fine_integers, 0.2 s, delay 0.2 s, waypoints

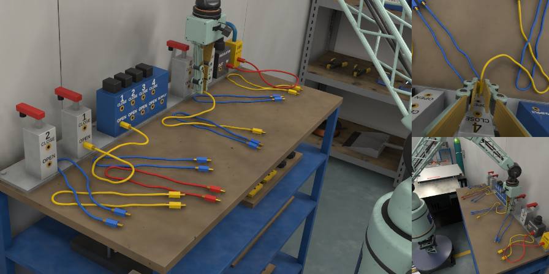R 840 -349 63, 0 0 -100, 0 100 0, 15. Base. Camera -28 1145 823, 42 -77 -48, -85 -52 9
83953,-34898,6279,-24,-31371,-42,1527,0,0,0

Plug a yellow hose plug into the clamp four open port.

85151,-34895,6341,-30,-31356,-47,46,33,-2,10
